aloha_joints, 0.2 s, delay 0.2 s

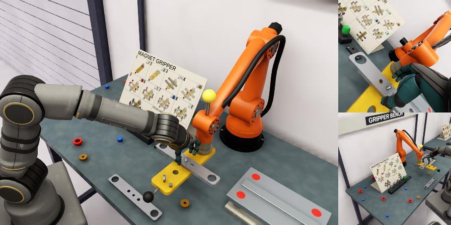R joints 36 12 12 104 35 40 -65, 504 -122 173, 2 -1 -100, 95 30 1, 50, tips 13 8 104, 18 70 105, 3 70 105. Torso joints 553. Base. Camera 146 -597 782, 42 68 -60, 86 -52 1
[0.627, 0.204, 0.202, 1.819, 0.608, 0.692, -1.138, 0.62, 0.013, 0.008, 0.104, 0.018, 0.070, 0.105, 0.003, 0.070, 0.105, 0.553, 0.000, 0.000, 0.000]

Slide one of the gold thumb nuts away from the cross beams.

[0.624, 0.176, 0.193, 1.789, 0.582, 0.746, -1.098, 0.62, 0.013, 0.007, 0.104, 0.018, 0.070, 0.105, 0.003, 0.071, 0.105, 0.553, 0.000, 0.000, 0.000]
